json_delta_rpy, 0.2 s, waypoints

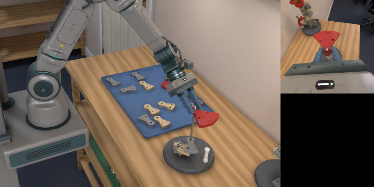R 513 -273 226, 20 -68 -70, -96 -28 0, 31. Base. Camera -186 -1152 1024, 40 73 -56, 89 -46 3

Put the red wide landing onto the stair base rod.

{"arm": {"position": {"x": 0.4, "y": -2.3, "z": -28.0}, "rotation": {"roll": 0.4, "pitch": 0.2, "yaw": -0.1}, "grip": 0.19}}
